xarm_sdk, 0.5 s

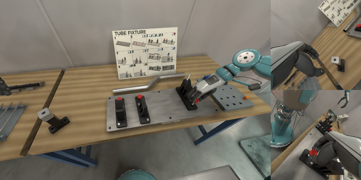R 394 -350 939, 1 1 -100, 0 100 1, 22, tips 15 26 124, 21 63 125, 4 63 125. L 396 360 1098, 0 0 -100, -98 17 0, 47, tips 15 -16 125, 24 -77 126, 6 -78 125. Base. Camera 155 -13 1337, 66 -11 -75, -17 -99 0
right.set_servo_cartesian([393.5, -350.4, 939.5, 179.2, 0.4, -180.0])
right.set_gripper_position(191)
right.move_thumb(15.2, 26.3, 124.3)
right.move_index(21.3, 62.6, 125.3)
right.move_middle(4.4, 63.2, 124.9)
left.set_servo_cartesian([396.4, 360.2, 1097.9, -179.8, -0.1, -100.0])
left.set_gripper_position(412)
left.move_thumb(15.0, -15.9, 124.5)
left.move_index(23.8, -77.4, 125.7)
left.move_middle(6.2, -77.6, 125.1)
base.move(0.0, 0.0, 0.0)

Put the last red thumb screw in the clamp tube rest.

right.set_servo_cartesian([390.7, -348.7, 928.2, 180.6, -0.8, -180.0])
right.set_gripper_position(58)
right.move_thumb(16.1, 34.0, 122.5)
right.move_index(21.2, 56.1, 123.8)
right.move_middle(3.9, 60.7, 124.2)
left.set_servo_cartesian([396.3, 360.2, 1097.8, -179.8, -0.1, -100.0])
left.set_gripper_position(418)
left.move_thumb(15.2, -15.1, 124.5)
left.move_middle(6.2, -77.7, 125.1)
